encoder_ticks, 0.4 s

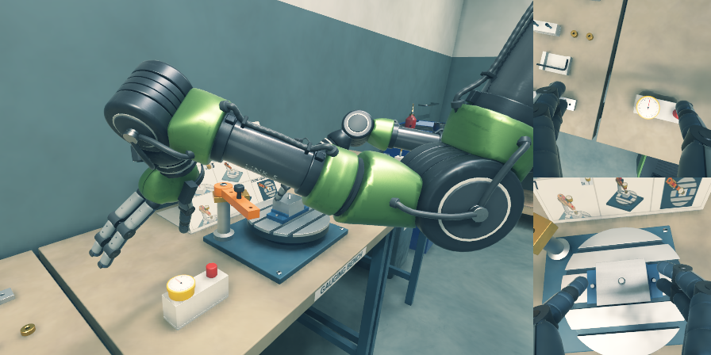R joints -32 14 84 29 -54 93, 605 112 134, 59 6 -81, 12 -99 1, 82, tips 0 -50 145, 12 49 147, -12 49 147. L joints 45 14 96 41 -106 63, 510 535 181, 37 22 -90, 26 -96 -13, 126, tips 0 75 145, 12 -74 147, -12 -74 147. Torso joints 801. Base. Camera 72 688 427, 70 -64 -31, -66 -75 3
1688,2203,3003,2377,1438,3111,82,0,-50,145,12,49,147,-12,49,147,2563,2213,3139,2513,847,2761,126,0,75,145,12,-74,147,-12,-74,147,801,0,0,2048

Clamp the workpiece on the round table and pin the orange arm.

1768,2160,3139,2390,1262,3180,85,0,-51,145,12,51,147,-12,51,147,2562,2213,3140,2512,847,2761,126,0,75,145,12,-74,147,-12,-74,147,801,0,0,2048
